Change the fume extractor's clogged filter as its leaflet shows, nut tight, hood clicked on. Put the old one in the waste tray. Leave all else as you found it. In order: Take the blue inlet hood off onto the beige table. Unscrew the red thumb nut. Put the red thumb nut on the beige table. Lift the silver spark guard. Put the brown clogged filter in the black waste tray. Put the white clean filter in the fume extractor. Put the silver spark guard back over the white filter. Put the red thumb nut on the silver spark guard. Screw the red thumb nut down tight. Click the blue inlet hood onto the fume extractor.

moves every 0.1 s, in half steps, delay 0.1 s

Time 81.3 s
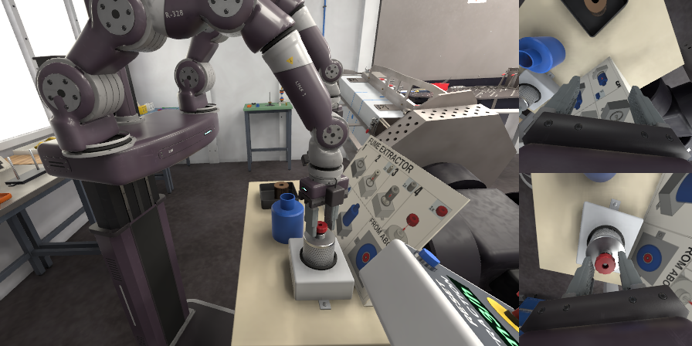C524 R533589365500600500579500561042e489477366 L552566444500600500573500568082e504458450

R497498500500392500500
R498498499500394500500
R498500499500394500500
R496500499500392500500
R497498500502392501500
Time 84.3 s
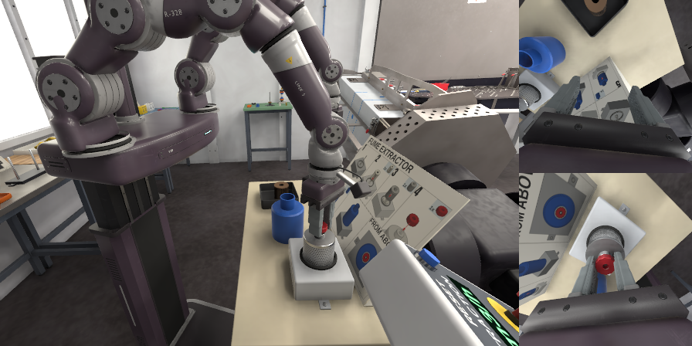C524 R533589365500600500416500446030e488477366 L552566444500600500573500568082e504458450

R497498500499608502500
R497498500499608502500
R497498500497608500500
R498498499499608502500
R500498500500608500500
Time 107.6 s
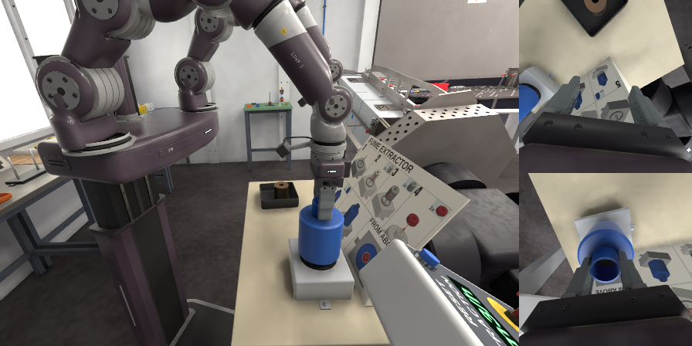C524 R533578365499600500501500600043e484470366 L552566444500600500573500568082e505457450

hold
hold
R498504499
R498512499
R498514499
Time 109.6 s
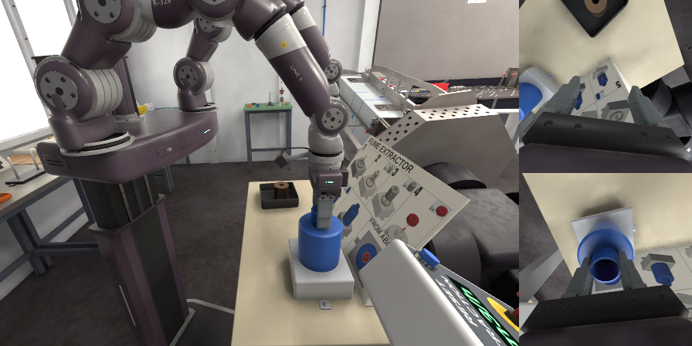C524 R533582366501600500501500600043e485473366 L551566444500600500573500568082e505458450

hold
hold
hold
hold
R498492499502500501527
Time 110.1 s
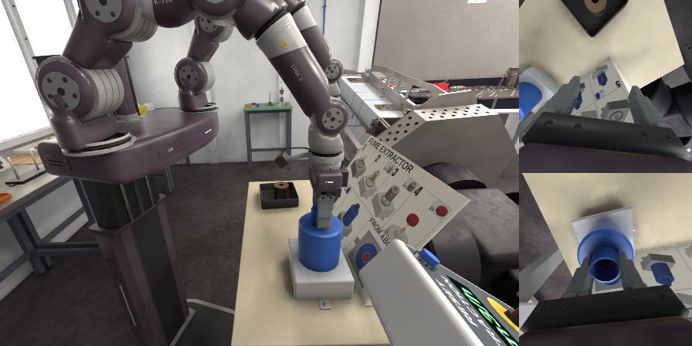C524 R533582366501600500501500600043e485473366 L552566444500600500573500568082e505457450

hold
hold
hold
R498496499
R498480499
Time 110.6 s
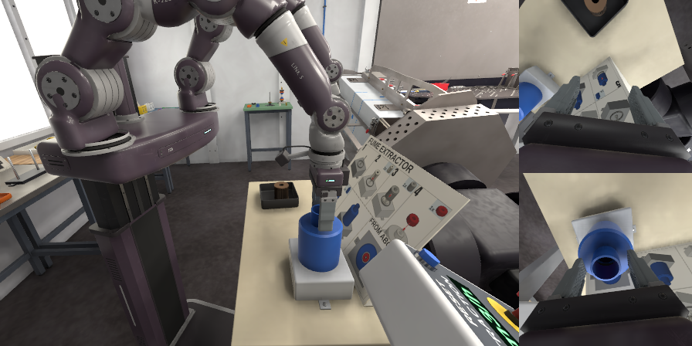C524 R533581365500600500501500600070e485473366 L552566444500600500573500568082e505457450

R496462499500500500506
R490444499
R482432500500500500517
R457438500
R431452501500500500505
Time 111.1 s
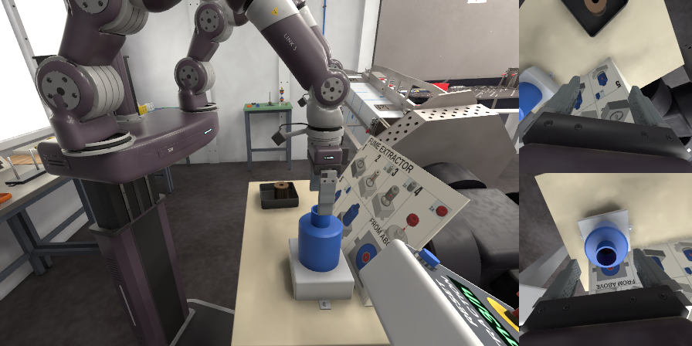C524 R528567365501600500501500600089e478461366 L552566444500600500573500568082e505457450

R419462501
R418468500500500503500
R436476500
R459484499
R477492499
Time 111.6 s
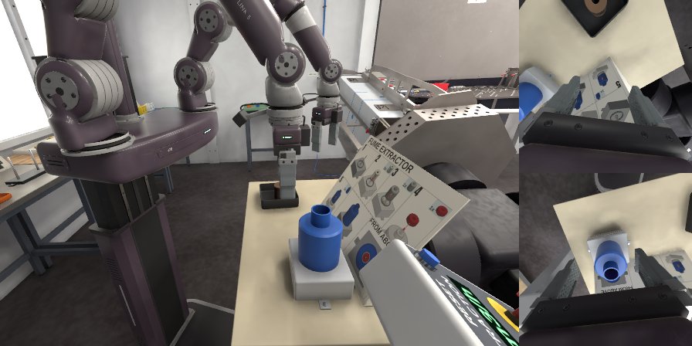C524 R511559366501600500501500600094e464449366 L551566444500600500573500568082e505457450

hold
R497500500
hold
hold
hold
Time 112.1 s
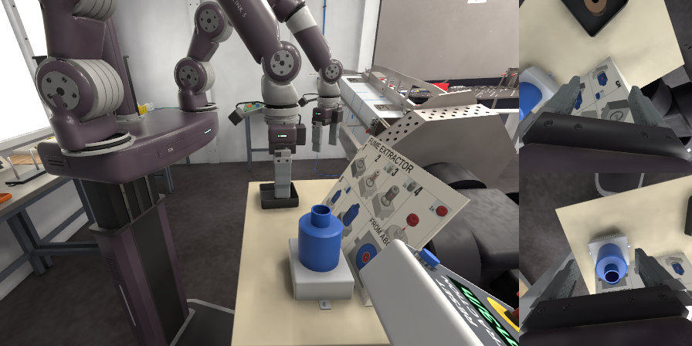C524 R510559366500600500501500600094e464449366 L552566444500600500573500568082e505457450

hold
hold
hold
hold
hold
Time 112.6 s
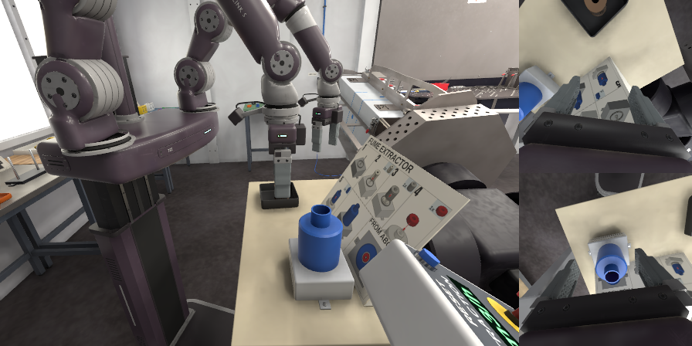C524 R510559366500600500501500600094e464449366 L552566444500600500573500568082e505457450

done
